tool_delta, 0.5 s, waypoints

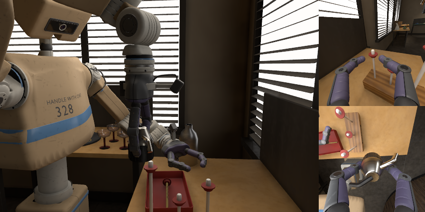R -39 165 482, 0 100 0, -19 0 -98, 42, tips 0 -29 145, 0 30 146. L 98 286 647, 41 9 -91, -91 4 -41, 33, tips 0 25 146, 0 -24 146. Base. Camera 1286, 0 17 99, 100 1 0

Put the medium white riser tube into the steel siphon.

R500500500500500500485t500528490i500458480 L500503509503501495499t500498499i500501499
